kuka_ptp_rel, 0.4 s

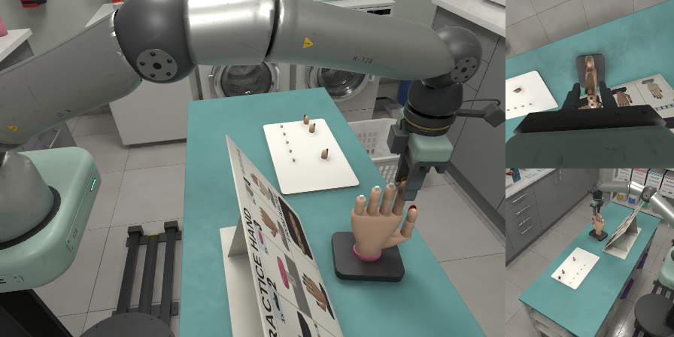R joints 14 61 20 46 -18 75 12, 742 -72 216, 0 1 -100, -19 -98 -1, 36. Torso joints 594. Base. Camera 449 -473 623, 6 77 -64, 99 -12 -5

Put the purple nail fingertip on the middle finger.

PTP_REL {A1 -1.02, A2 -2.05, A3 0.52, A4 -2.15, A5 0.22, A6 4.10, A7 -2.26}
